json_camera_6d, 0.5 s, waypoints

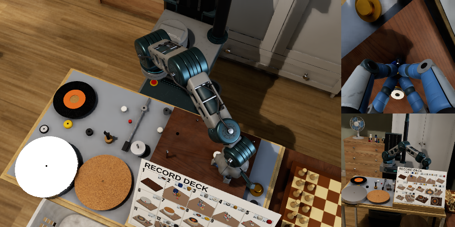R 204 197 1259, 2 34 94, -98 -20 9, 9, tips 0 -14 156, 14 0 156, 0 14 156, -14 0 156. Base. Camera 2053, 1 -45 -89
{"arm": {"position": [0.204, 0.197, 1.259], "rotation": [-0.219, 0.920, -0.326, -0.976, -0.201, 0.088], "gripper": 0.009, "thumb": [0.000, -0.014, 0.156], "index": [0.014, 0.000, 0.156], "middle": [0.000, 0.014, 0.156], "ring": [-0.014, 0.000, 0.156]}, "base": [0.000, 0.000, 0.000]}

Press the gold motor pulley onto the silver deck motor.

{"arm": {"position": [0.204, 0.196, 1.260], "rotation": [-0.218, 0.922, -0.321, -0.976, -0.202, 0.085], "gripper": 0.016, "thumb": [0.000, -0.019, 0.156], "index": [0.018, 0.000, 0.156], "middle": [0.000, 0.019, 0.156], "ring": [-0.019, 0.000, 0.157]}, "base": [0.000, 0.000, 0.000]}
